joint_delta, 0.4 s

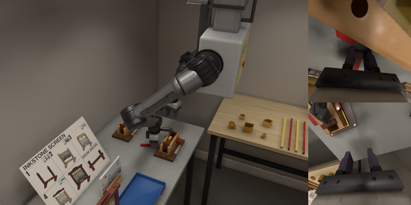R joints 43 31 -97 120 39 -85 17, 267 -75 147, 1 0 -100, 97 -22 0, 40. L joints 52 21 -118 91 45 -56 -66, 319 81 13, 0 0 -100, -33 94 0, 27. Torso joints 561. Base. Camera -161 1259 1114, 32 -78 -53, -93 -38 0

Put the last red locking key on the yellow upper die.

L520517504556500469516473 B500500500
